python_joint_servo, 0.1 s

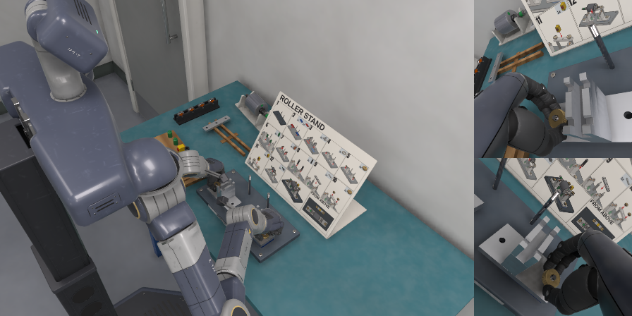R joints 88 50 -127 111 13 -48 44, 396 -203 56, 0 0 -100, 98 18 0, 17, tips 12 33 123, 24 64 125, 5 67 125, -10 40 61, -21 40 55. L joints 58 -14 -90 97 -46 -76 58, 396 51 51, 1 1 -100, -90 -43 -1, 17, tips 22 -33 123, 21 -68 126, 7 -63 125, -10 -40 61, -21 -40 55. Torso joints 734. Base. Camera -109 -733 1130, 42 56 -71, 79 -61 0
right.servo_j([1.540, 0.868, -2.221, 1.930, 0.226, -0.839, 0.770])
right.gripper.move(0.017)
right.move_thumb(0.012, 0.033, 0.123)
right.move_index(0.024, 0.064, 0.125)
right.move_middle(0.005, 0.067, 0.125)
right.move_ring(-0.010, 0.040, 0.061)
right.move_little(-0.021, 0.040, 0.055)
left.servo_j([1.011, -0.243, -1.572, 1.690, -0.798, -1.320, 1.011])
left.gripper.move(0.017)
left.move_thumb(0.022, -0.033, 0.123)
left.move_index(0.021, -0.068, 0.126)
left.move_middle(0.007, -0.063, 0.125)
left.move_ring(-0.010, -0.040, 0.061)
left.move_little(-0.021, -0.040, 0.055)
torso.move(0.734)
base.move(0.000, 0.000, 0.000)

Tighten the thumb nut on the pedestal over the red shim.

right.servo_j([1.594, 0.719, -2.242, 1.951, 0.022, -1.053, 0.970])
right.gripper.move(0.003)
right.move_thumb(0.019, 0.058, 0.112)
right.move_index(0.021, 0.048, 0.119)
right.move_middle(0.005, 0.049, 0.117)
right.move_ring(-0.010, 0.040, 0.058)
right.move_little(-0.021, 0.040, 0.053)
left.servo_j([0.722, -0.232, -1.240, 1.765, -0.644, -1.181, 0.734])
left.gripper.move(0.002)
left.move_thumb(0.018, -0.065, 0.108)
left.move_index(0.021, -0.043, 0.117)
left.move_middle(0.006, -0.045, 0.117)
left.move_ring(-0.010, -0.040, 0.059)
left.move_little(-0.021, -0.040, 0.054)
torso.move(0.736)
